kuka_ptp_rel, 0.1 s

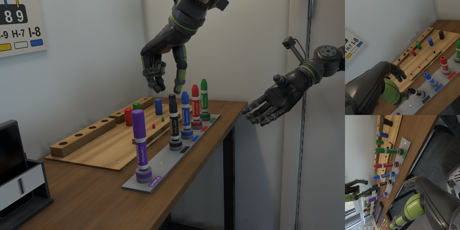R joints -22 11 -36 111 49 -37 76, 232 113 841, -6 100 8, 61 10 -79, 96, tips 15 -12 123, 21 106 124, 4 106 125, -13 107 122, -28 104 102. L joints -10 71 -20 137 21 -69 69, 345 310 891, 1 0 -100, -98 -18 -1, 31, tips 15 -24 124, 24 -70 125, 6 -70 125, -10 -40 66, -21 -40 59. Torso joints 477. Camera -161 775 1045, 70 -65 -30, -70 -71 -6

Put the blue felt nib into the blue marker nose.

L: PTP_REL {A1 2.65, A2 -0.74, A3 -0.95, A4 -2.43, A5 2.31, A6 1.78, A7 -4.03}
